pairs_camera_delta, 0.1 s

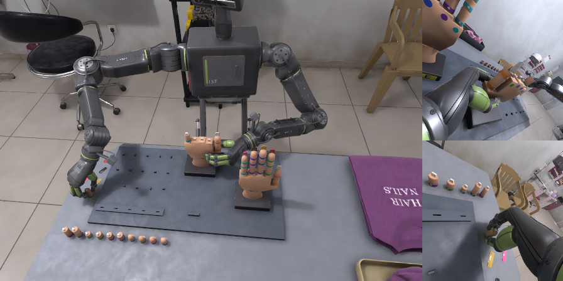R -442 185 982, -2 70 72, -66 53 -54, 14, tips 15 32 124, 24 60 125, 6 63 125, -10 43 56, -22 42 51. L -7 43 987, -98 4 21, 11 -74 66, 22, tips 15 -28 124, 24 -65 125, 7 -65 125, -11 -43 56, -22 -41 51. Base. Camera 871, -4 -66 -75

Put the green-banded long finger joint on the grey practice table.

R: position x=-1 y=+0 z=+0 grip=+21 thumb thumb_x=+0 thumb_y=-12 thumb_z=+0 index index_x=+0 index_y=+13 index_z=+0 middle middle_x=+0 middle_y=+12 middle_z=+0 ring ring_x=+0 ring_y=-2 ring_z=+3 little little_x=+0 little_y=-2 little_z=+2 | L: position x=-1 y=+2 z=+3 rotation rx=+0.0 ry=+0.2 rz=-0.1 grip=-15 thumb thumb_x=-1 thumb_y=-29 thumb_z=-11 index index_x=-2 index_y=+17 index_z=-6 middle middle_x=-2 middle_y=+15 middle_z=-7 ring ring_x=+0 ring_y=+0 ring_z=+0 little little_x=+0 little_y=+0 little_z=+0 | base forward=+0 left=+0 turn_left=+0.0
